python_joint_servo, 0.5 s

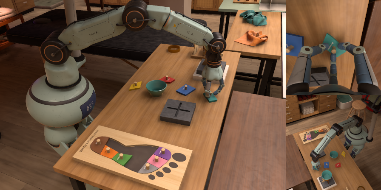R joints -14 58 54 -2 62 58, 635 156 877, 0 0 -100, 73 -69 0, 28, tips 0 -22 146, 19 11 146, -19 11 146. Torso joints 287. Base. Camera 661 -844 1570, -28 77 -58, 95 30 -7
arm.servo_j([-0.237, 1.005, 0.945, -0.038, 1.074, 1.009])
arm.gripper.move(0.028)
arm.move_thumb(0.000, -0.022, 0.146)
arm.move_index(0.019, 0.011, 0.146)
arm.move_middle(-0.019, 0.011, 0.146)
torso.move(0.287)
base.move(0.000, 0.000, 0.000)

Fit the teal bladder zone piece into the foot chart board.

arm.servo_j([-0.237, 1.004, 0.946, -0.038, 1.074, 1.009])
arm.gripper.move(0.015)
arm.move_thumb(0.000, -0.013, 0.147)
arm.move_index(0.013, 0.008, 0.146)
arm.move_middle(-0.013, 0.007, 0.147)
